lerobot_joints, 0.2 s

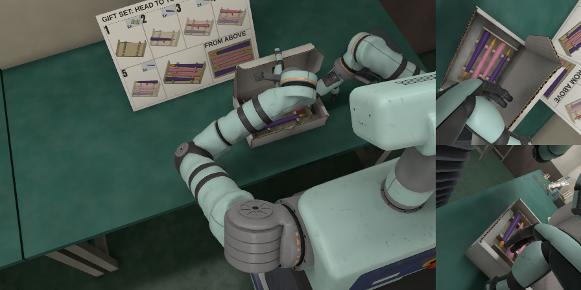R joints 35 34 -26 106 102 -101 -11, 425 -109 60, 0 0 -100, 2 100 0, 57, tips 13 4 105, 17 74 105, 3 73 105. L joints 57 23 -49 120 61 -124 -73, 499 6 210, 97 -21 -12, 13 3 99, 58, tips 13 -2 104, 20 -73 105, 4 -72 105. Torso joints 250. Base. Camera -75 312 1065, 42 -9 -90, -32 -95 -5
{"right_j1.pos": 34.8, "right_j2.pos": 34.4, "right_j3.pos": -26.3, "right_j4.pos": 106.3, "right_j5.pos": 102.5, "right_j6.pos": -100.9, "right_j7.pos": -10.7, "right_grip.pos": 70, "right_thumb_x.pos": 12.5, "right_thumb_y.pos": 4.1, "right_thumb_z.pos": 104.7, "right_index_x.pos": 17.1, "right_index_y.pos": 73.6, "right_index_z.pos": 105.5, "right_middle_x.pos": 3.1, "right_middle_y.pos": 73.3, "right_middle_z.pos": 105.5, "left_j1.pos": 57.1, "left_j2.pos": 23.1, "left_j3.pos": -48.6, "left_j4.pos": 120.3, "left_j5.pos": 61.3, "left_j6.pos": -123.7, "left_j7.pos": -73.3, "left_grip.pos": 72, "left_thumb_x.pos": 12.6, "left_thumb_y.pos": -1.5, "left_thumb_z.pos": 103.6, "left_index_x.pos": 19.5, "left_index_y.pos": -72.6, "left_index_z.pos": 105.3, "left_middle_x.pos": 3.9, "left_middle_y.pos": -72.3, "left_middle_z.pos": 105.2, "t1.pos": 249.8, "forward.pos": 0.0, "left.pos": 0.0, "turn_left.pos": 0.0}

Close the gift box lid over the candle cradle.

{"right_j1.pos": 36.0, "right_j2.pos": 37.2, "right_j3.pos": -25.5, "right_j4.pos": 109.4, "right_j5.pos": 105.7, "right_j6.pos": -101.3, "right_j7.pos": -7.5, "right_grip.pos": 75, "right_thumb_x.pos": 12.4, "right_thumb_y.pos": 1.9, "right_thumb_z.pos": 104.8, "right_index_x.pos": 17.0, "right_index_y.pos": 75.1, "right_index_z.pos": 105.4, "right_middle_x.pos": 3.1, "right_middle_y.pos": 75.4, "right_middle_z.pos": 105.3, "left_j1.pos": 57.0, "left_j2.pos": 20.9, "left_j3.pos": -43.7, "left_j4.pos": 122.5, "left_j5.pos": 72.0, "left_j6.pos": -132.9, "left_j7.pos": -62.4, "left_grip.pos": 75, "left_thumb_x.pos": 12.7, "left_thumb_y.pos": -2.6, "left_thumb_z.pos": 104.6, "left_index_x.pos": 17.5, "left_index_y.pos": -75.6, "left_index_z.pos": 105.3, "left_middle_x.pos": 4.0, "left_middle_y.pos": -74.8, "left_middle_z.pos": 105.0, "t1.pos": 249.9, "forward.pos": 0.0, "left.pos": 0.0, "turn_left.pos": 0.0}
